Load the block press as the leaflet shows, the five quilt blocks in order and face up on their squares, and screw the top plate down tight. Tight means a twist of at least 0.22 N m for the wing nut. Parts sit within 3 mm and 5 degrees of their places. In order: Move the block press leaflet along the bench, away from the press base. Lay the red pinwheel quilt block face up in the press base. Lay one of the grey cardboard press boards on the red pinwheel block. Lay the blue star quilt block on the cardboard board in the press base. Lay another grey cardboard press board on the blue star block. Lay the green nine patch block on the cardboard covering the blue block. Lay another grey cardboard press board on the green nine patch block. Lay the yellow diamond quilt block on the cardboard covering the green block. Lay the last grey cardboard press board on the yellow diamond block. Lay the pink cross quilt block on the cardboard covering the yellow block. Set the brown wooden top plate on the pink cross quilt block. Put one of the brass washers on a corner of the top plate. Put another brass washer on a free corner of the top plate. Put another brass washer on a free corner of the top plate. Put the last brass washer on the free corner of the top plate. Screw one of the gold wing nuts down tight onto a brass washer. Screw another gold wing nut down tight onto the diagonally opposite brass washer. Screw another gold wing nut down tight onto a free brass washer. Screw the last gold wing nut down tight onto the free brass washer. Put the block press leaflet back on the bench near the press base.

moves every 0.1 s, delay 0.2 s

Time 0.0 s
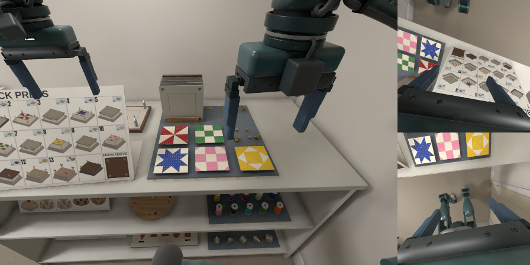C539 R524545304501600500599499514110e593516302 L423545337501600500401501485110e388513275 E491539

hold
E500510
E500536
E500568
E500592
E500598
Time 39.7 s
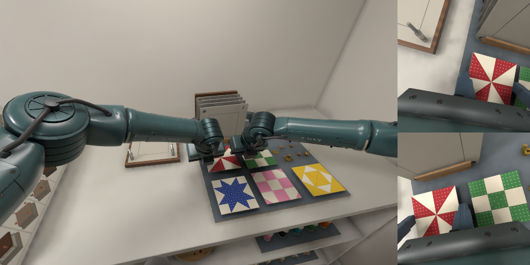C537 R533615364490591541598503517000e600549302 L500615357494591542598496521000e445536297 E488538

R495494498 L506494499
R495497498 L505496499
L505497500
R494499498500499502500
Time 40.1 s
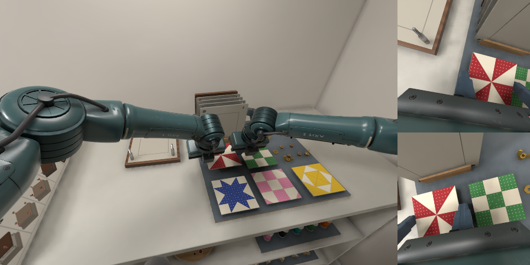C537 R533612364490591541598503517000e601548302 L500613357494591542598496521000e444534297 E488538

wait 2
R495500499
hold
R494499498 L505498499
R492496498 L503495499
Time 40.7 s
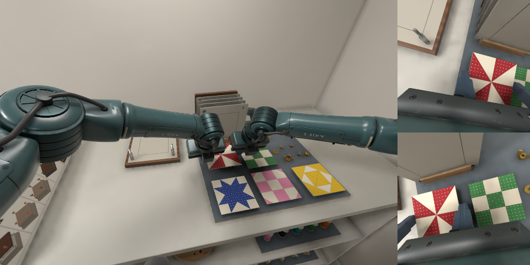C537 R533612364490591541598503517000e601548302 L500612357494591542598496521000e444533297 E488538

R488490497 L499490499
R485485497 L495485498
R482481496 L492481497
R479478496 L488477497
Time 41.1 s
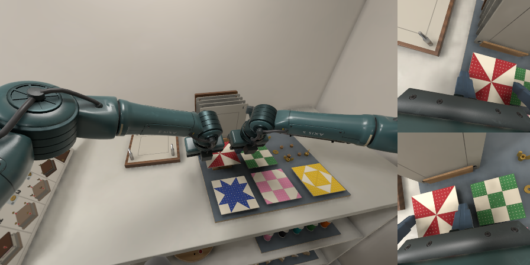C537 R531609364490591541598503517000e601547302 L499610356494591542598496521000e442532297 E488538

R478478496 L484477497
R476481497 L481480497
R473487497 L476487498
R469492498500500501500 L471492499500501499500
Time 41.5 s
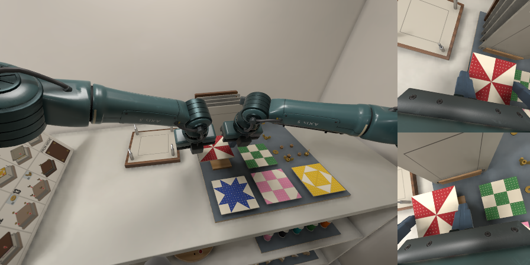C537 R524600363489591541598504517000e597545305 L491601355495590542598496520000e435525296 E488538

R467496499 L467496499
R467498500 L465498500499501500500
R468499501 L463499501
R467500500500501500500 L462500501500501500500
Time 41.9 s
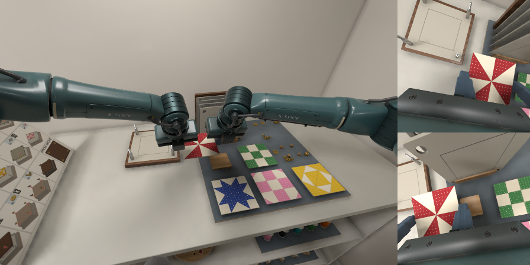C537 R512597362489591540598504517000e589544311 L479598355496591542598495519000e423522294 E488538

R464500501 L465500502
R464500503 L471500504500501500500
R467501506500501501500 L475500508
R469501511 L477500513
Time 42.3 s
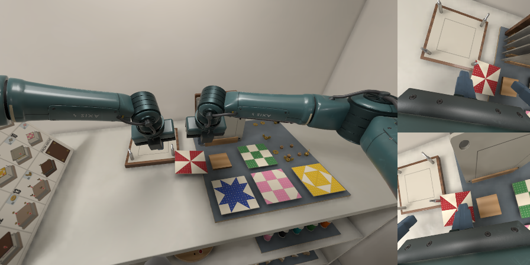C537 R497597363489591540599504516000e576544316 L464598355497591542598495518000e410521290 E488538

R470500515 L480500519500501500500
R473500518 L482500522
R475500521 L484501522
R474500522 L484500523
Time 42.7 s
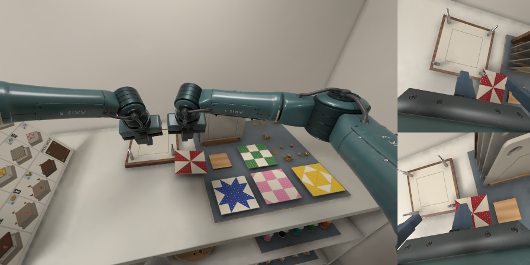C537 R484598368489591540599505515000e562545320 L454598362497591542599495517000e405523288 E488538

R474499521501501500500 L484500523
R475500520 L484500523
R475500519 L486500522
R476501518500500500500 L488501521500501500500
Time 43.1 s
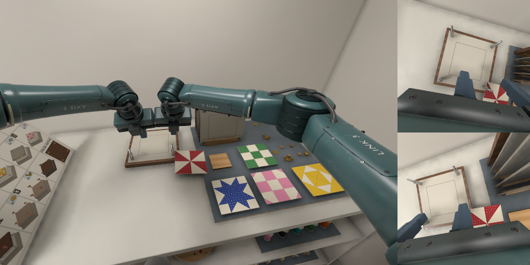C537 R473598377490591541599505514000e547545320 L447598372497591542599495516000e406527289 E488538

R480504515 L490504517
R486508510 L493508511
R491511505 L498511506
R494513502 L502513503
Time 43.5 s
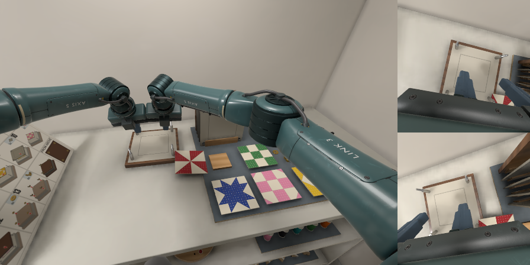C537 R465599385489591540599505515000e532546318 L440599380499591542599495515000e408532290 E488538

R496515499 L505515501
R496515498 L506516500
R496515498 L506515500
R496515498 L506516500
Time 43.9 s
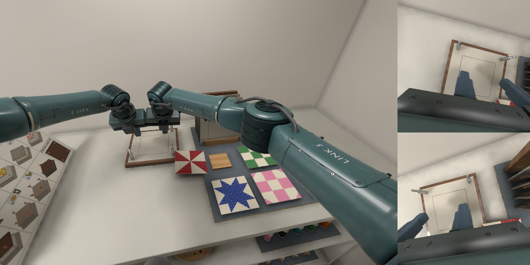C537 R464605386489591540599505515000e528548316 L438605381498591542599495515000e409536291 E488538

R496515498 L506515500
R496513498 L506513500
R496509497 L506510500
R496506497 L506506500
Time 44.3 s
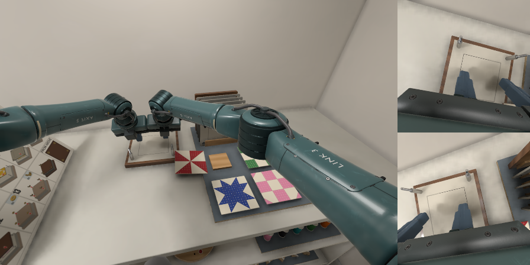C537 R464611386489591540599505515000e527552316 L438612381499591542599495515000e410539292 E488538

R495503497 L506504500
hold
R496500497
L506500499
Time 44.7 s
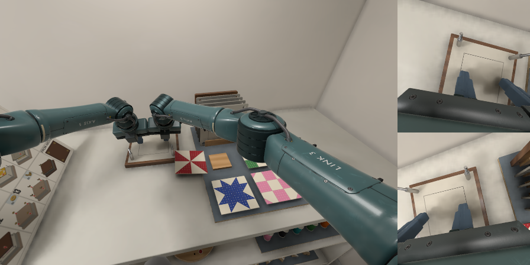C537 R464614386489591540599505514000e526553315 L438614381499591542599495515000e410541292 E488538

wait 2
R497499498 L505500500
R498499498 L503499499
R501498499 L501498499
R504497499 L498497499
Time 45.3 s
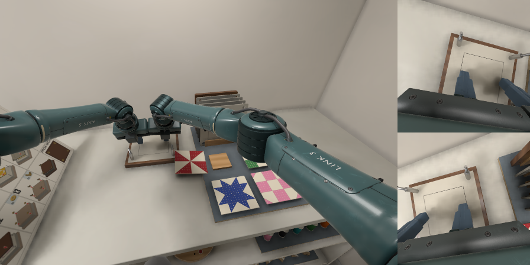C537 R464614386489591540599506515000e527553315 L439614381499591542599495515000e410541292 E488538

R507494500 L495494498
R508490501 L494490497
R505485500 L496484497
R504481498500500500530 L499480496
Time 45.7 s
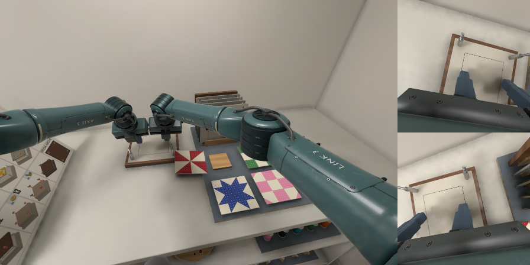C537 R465613386489591540599505514000e529552316 L437613380498591542599495515000e409540292 E488538

R503477496 L501478495
R504477494 L503479494
R509482490498501499500 L509482492
R515487487496501498500 L515487490
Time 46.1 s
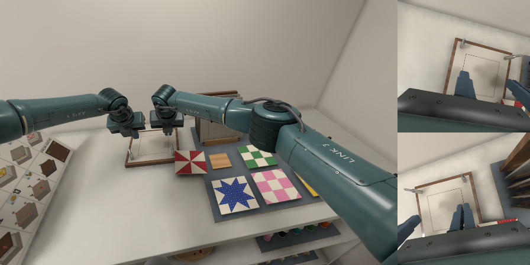C537 R467605385490591541599505514009e533548318 L437605379498591542599495516000e406535290 E488538

R520493484495500498500 L521492488500501500500
R525498482494501498500 L524497486
R528500479494501498500 L526499484500501500500
R529500478493501497500 L528500483
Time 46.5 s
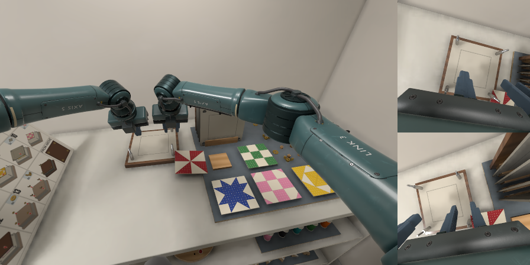C537 R473598380492593537599504513030e542545320 L443599375498591542599495515000e405530289 E488538

R530501479493501497500 L528500483
R530502480493501497540 L527500484500501500500
R531502480493501497540 L527501483
R531503479493501497540 L526503483500501500500
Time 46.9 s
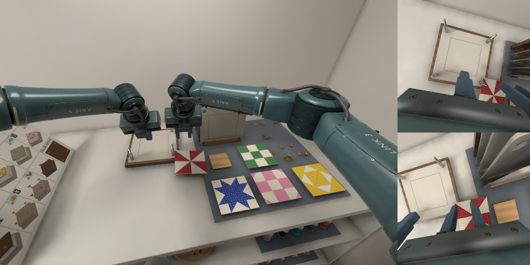C537 R486599371496596528599501512030e555544320 L454599368498591542599495514000e408527290 E488538

R529506482493501498540 L523505485e511495503
R526510487493500498532 L520507488
R524515493493500498500 L516512490
R524519497492500498500 L512517492
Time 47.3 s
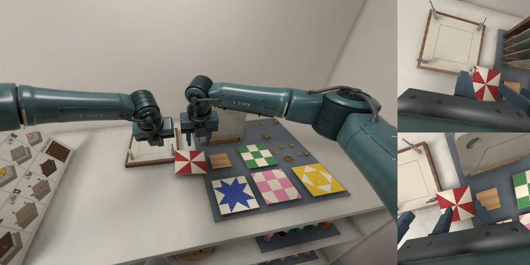C537 R499600362500598519599499510057e566544319 L465600361498590543599496513000e411525291 E488538

R522521498492500498500 L509519494
R521520500493500498500 L509518494
R518518500494500499500 L507517495
R516515501495500499500 L506515496
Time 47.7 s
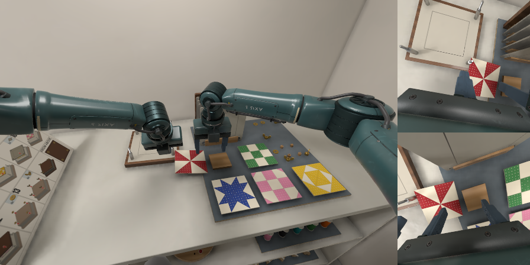C537 R509607360502600508599497511080e572547317 L471606357499591542599496513000e415527292 E488538

R511510501497500499500 L504509498
R506505500 L502505499
R502502500499500500500 L501502500
hold
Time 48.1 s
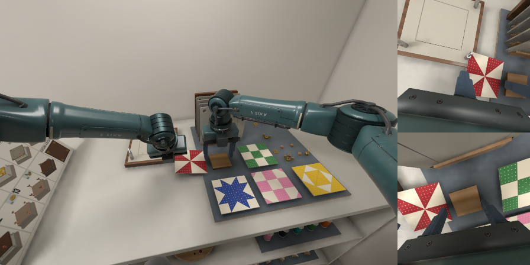C537 R515613360504600501599496511080e574550316 L473612355499591542599496513000e417530294 E488538

hold
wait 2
L499500500
hold
R501501501 L498501500
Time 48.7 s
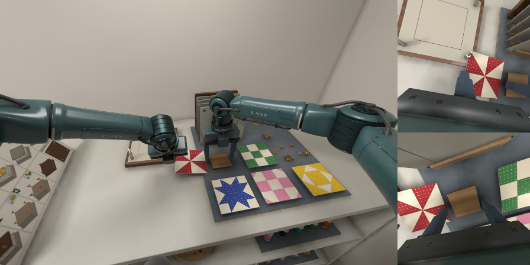C537 R516614360504600500599496511080e574550316 L474612355499591542599496513000e417531294 E488538

R502502502 L497503500500501500500
R502503502500500501500 L496504500
R502503501 L497503500
R502502501 L498503500
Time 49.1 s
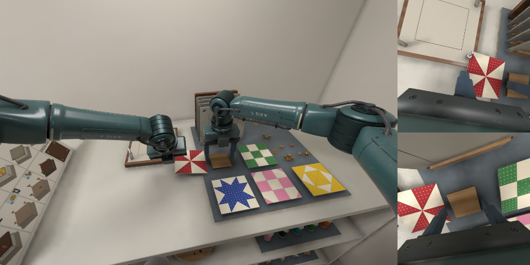C537 R516614361504600500599496511080e574550316 L473613355499591543599495512000e417531294 E488538

R502503501 L498503500
R501503501 L498503500
R500503500 L500503500
R500503500 L500503500
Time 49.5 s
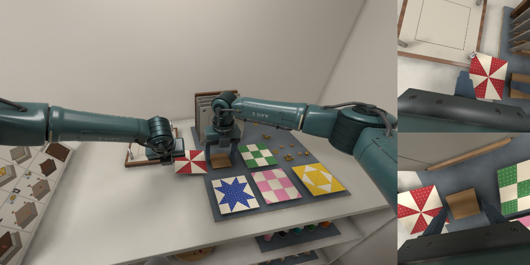C537 R517615361503600500599497511080e575551316 L472614355499591543599495512000e416532293 E488538

R500504500 L500504500
R500504500 L500504500
R499504500 L500503500
R499503500 L500502500
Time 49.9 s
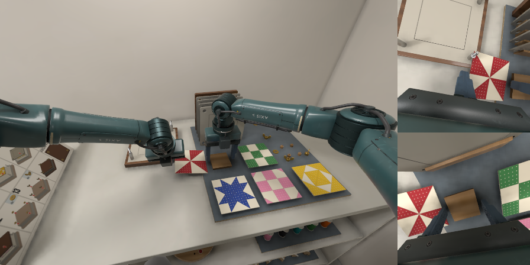C537 R517617362503600500599497511080e575551316 L472615355499591542599496512000e416533294 E488538

R500503500 L500503500
R501503500 L500503501
R501503500 L500503501
R500503500 L500503500
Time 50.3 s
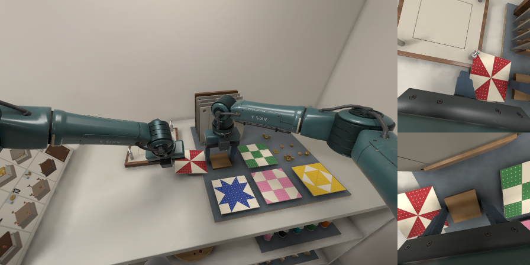C537 R517618362503600500599497511080e575552316 L472617355499591542599496512000e416533294 E488538

R500503500 L500503499
R500503500 L501503500
L501503500
R500501500
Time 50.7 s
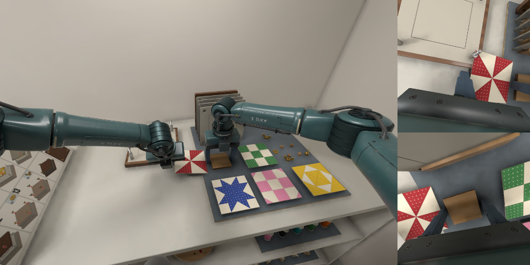C537 R517620361503600500599497511080e575553316 L472618355499591543599496512000e416534294 E488538

R500501500
hold
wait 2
R498501500 L502500500
R497501500 L503500501
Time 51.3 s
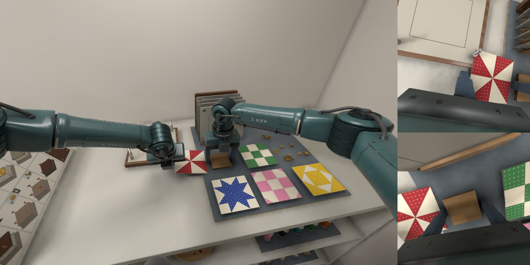C537 R517620362503600500599497511080e575553316 L472619355499591542599496512000e417535294 E488538

R496501499 L503501501
R496501499 L502501501
L502500500
R497501500 L502500500
